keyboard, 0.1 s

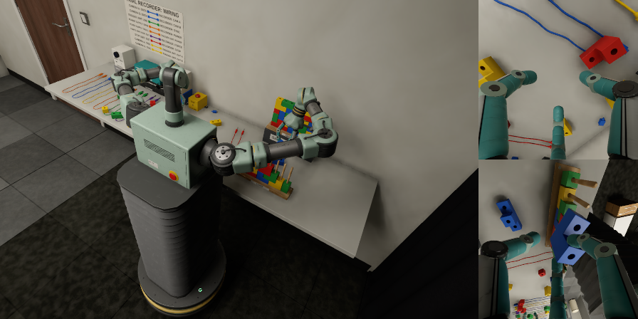R 303 810 1001, -21 97 -16, -76 -26 -60, 42, tips 0 -37 147, 22 10 148, -22 11 149. L -307 942 1429, 1 100 -3, -44 3 90, 69, tips 0 42 146, 37 -21 147, -37 -21 146. Base. Camera 1069, 7 69 72, 100 -10 0

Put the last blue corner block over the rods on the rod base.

R> d3 s12 q4 x15 L> a21 f4 w21 i2 e2
